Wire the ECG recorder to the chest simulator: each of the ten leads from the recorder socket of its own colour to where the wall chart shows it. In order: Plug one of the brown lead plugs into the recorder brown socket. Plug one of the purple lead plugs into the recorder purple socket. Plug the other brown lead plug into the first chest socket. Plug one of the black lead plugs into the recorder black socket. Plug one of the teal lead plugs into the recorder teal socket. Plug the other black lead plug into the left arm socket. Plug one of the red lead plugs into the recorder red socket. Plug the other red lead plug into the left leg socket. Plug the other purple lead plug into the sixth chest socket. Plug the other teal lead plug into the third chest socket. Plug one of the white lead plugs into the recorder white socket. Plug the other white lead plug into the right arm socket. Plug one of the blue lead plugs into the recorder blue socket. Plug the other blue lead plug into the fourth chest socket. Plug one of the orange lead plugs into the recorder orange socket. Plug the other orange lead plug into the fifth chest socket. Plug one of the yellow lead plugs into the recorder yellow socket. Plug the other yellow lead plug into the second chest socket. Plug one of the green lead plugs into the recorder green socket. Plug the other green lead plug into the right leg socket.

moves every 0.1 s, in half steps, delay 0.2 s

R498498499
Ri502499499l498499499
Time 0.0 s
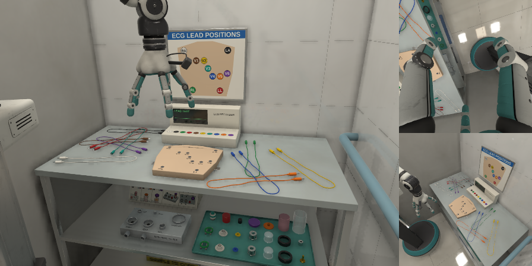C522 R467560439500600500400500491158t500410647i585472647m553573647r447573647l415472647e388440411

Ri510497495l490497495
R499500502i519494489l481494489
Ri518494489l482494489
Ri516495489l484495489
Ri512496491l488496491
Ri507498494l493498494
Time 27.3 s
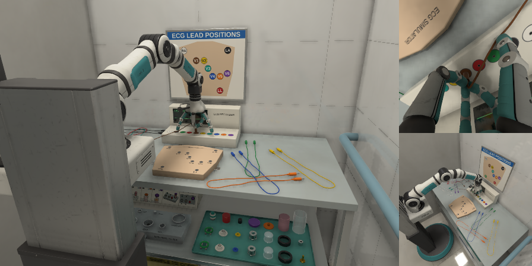C522 R490632594500600500525500597001t500492633i591470645m506509634r496506634l411471645e457526508

hold
R500498497
hold
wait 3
Rt500513488i500500499m492488489r508489488l498499499
Rt500501495i509497495m499497494r501499494l490497494
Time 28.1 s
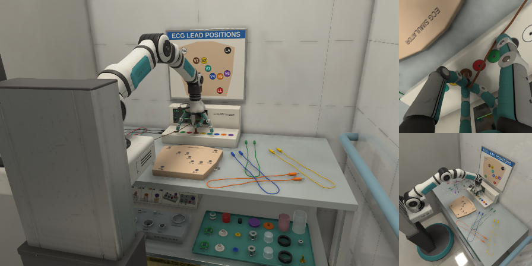C522 R490632594500600500525500597001t500493633i591470645m506509634r496506634l411471645e457525508

Rt500488499i515495491m508510500r491512500l487496492
Rt500481500i517495489m512515502r489516499l482494489
Rt500481501i512496491m511514501r489515502l484495489
Ri507498494m506508500r493509500l489496491
Rt500496500i506498495r497504500l495498495
Rl497499497
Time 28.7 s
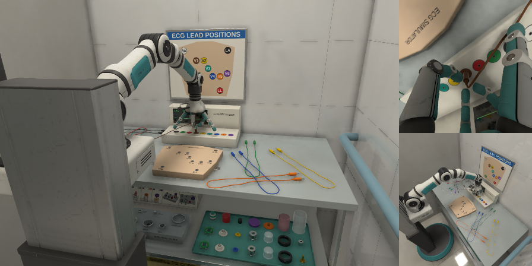C522 R490631594500600500525500597035t500474632i608465633m516521633r486520633l391465632e457525508

R500492497
R498480499
R498456499
R500426500l497499497
R481412492500504500500
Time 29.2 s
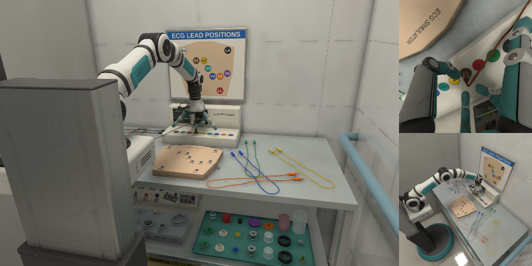C522 R490629594500600500525500597040t500472633i612464630m517523633r484522633l389464631e456523507

R440426475500510500500
R405452460500516500500
R389476454500520500500
R386492455499522502500
R387498453499522502500
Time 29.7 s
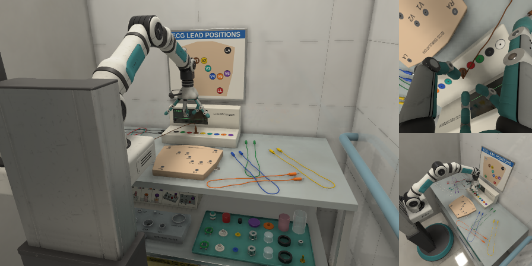C522 R476612589500600501533499594040t500472633i611464631m517523633r484522633l388464630e446505498

R384498453499520502500
R382498454499520502500
R385506456499520502500
R395522460500520500500
R415544467500516500500
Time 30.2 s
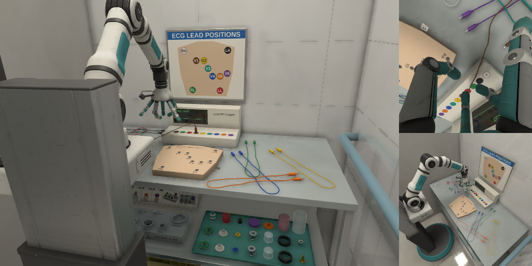C522 R444612577500600500551500586040t500472633i611464631m517523633r484522633l388464630e433494490

R444568479499510502500
R474584488
R494588492
R502578494502500501500
R503564497
